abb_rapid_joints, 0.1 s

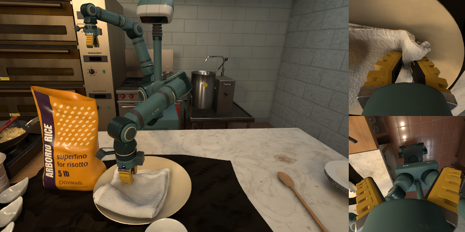R joints -44 19 6 77 -15 99 49, 390 48 448, 0 0 -100, 0 -100 0, 87. L joints -55 -52 -100 80 -60 80 -61, 111 736 43, -3 -14 -99, -21 -97 14, 11. Torso joints 128. Camera 5 1302 490, -8 -93 -36, -100 8 2
T_ROB_R: MoveAbsJ [-43.5,19.1,6.0,76.8,-15.0,99.4,49.0], vmax, fine, tool0;
T_ROB_R: g_MoveTo 87.0;
T_ROB_L: MoveAbsJ [-54.8,-52.3,-100.3,79.6,-60.4,80.1,-60.5], vmax, fine, tool0;
T_ROB_L: g_MoveTo 10.9;
Set_torso [128.0];

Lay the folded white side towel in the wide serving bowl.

T_ROB_L: MoveAbsJ [-53.8,-51.4,-99.5,80.3,-59.6,80.6,-60.6], vmax, fine, tool0;
T_ROB_L: g_MoveTo 9.4;
